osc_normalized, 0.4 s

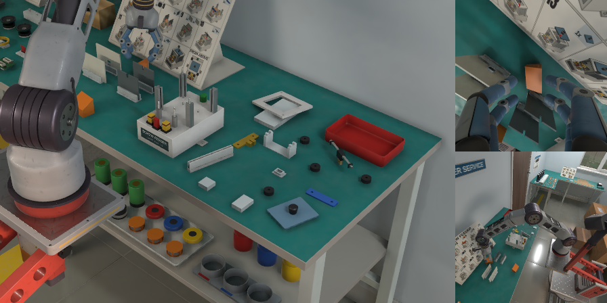R 884 322 79, -6 8 -99, 61 -78 -10, 45, tips 18 -30 147, 18 30 147, -18 31 147, -18 -31 147. Base. Camera -389 -1053 1100, 62 51 -59, 64 -76 2

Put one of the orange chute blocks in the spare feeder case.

[0.009, -0.015, -0.216, 0.002, 0.014, 0.020, 0.29, 0.000, 0.000, 0.000, 0.000, 0.000, 0.000, 0.000, 0.000, 0.000, 0.000, 0.000, 0.000, 0.000, 0.000, 0.000]
